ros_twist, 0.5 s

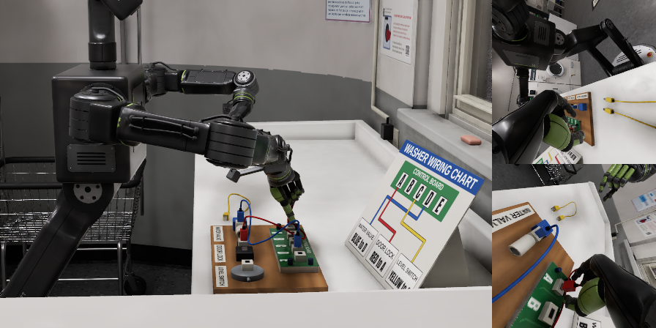R 465 35 932, 38 4 -92, -6 100 2, 18, tips 15 24 124, 15 71 126, 7 44 74, -10 40 67, -21 39 60. L 344 320 1033, 40 -41 -82, 72 69 0, 17, tips 15 -24 125, 15 -70 126, 7 -43 74, -10 -40 66, -22 -39 59. Base. Camera 376 -1820 1478, -1 98 -22, 100 1 0

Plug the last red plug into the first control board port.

right_twist: {linear: {x: 0.000, y: 0.001, z: 0.001}, angular: {x: -0.04, y: 0.12, z: 0.02}}
right_gripper: {position: 0.018}
right_thumb: {thumb_x: 0.000, thumb_y: 0.000, thumb_z: 0.000}
right_index: {index_x: 0.000, index_y: 0.000, index_z: 0.000}
right_middle: {middle_x: 0.000, middle_y: 0.000, middle_z: 0.000}
right_ring: {ring_x: 0.000, ring_y: 0.000, ring_z: 0.000}
right_little: {little_x: 0.000, little_y: 0.000, little_z: 0.000}
left_twist: {linear: {x: 0.000, y: 0.000, z: 0.000}, angular: {x: 0.00, y: 0.00, z: 0.00}}
left_gripper: {position: 0.017}
left_thumb: {thumb_x: 0.000, thumb_y: 0.000, thumb_z: 0.000}
left_index: {index_x: 0.000, index_y: 0.000, index_z: 0.000}
left_middle: {middle_x: 0.000, middle_y: 0.000, middle_z: 0.000}
left_ring: {ring_x: 0.000, ring_y: 0.000, ring_z: 0.000}
left_little: {little_x: 0.000, little_y: 0.000, little_z: 0.000}
cmd_vel: {linear: {x: 0.000, y: 0.000}, angular: {z: 0.000}}
